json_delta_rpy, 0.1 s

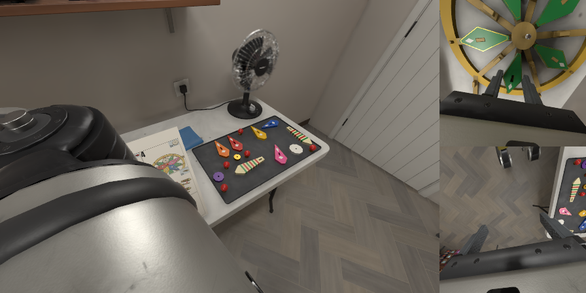R 384 -121 1139, 0 0 -100, 0 100 0, 110. L 6 667 785, -1 0 -100, 20 98 0, 41. Base. Head 49 46. Camera 93 61 1267, 46 52 -72, 75 -66 0

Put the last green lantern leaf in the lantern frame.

{"left": {"position": {"x": -0.1, "y": -0.1, "z": -1.5}, "grip": 0.28}}
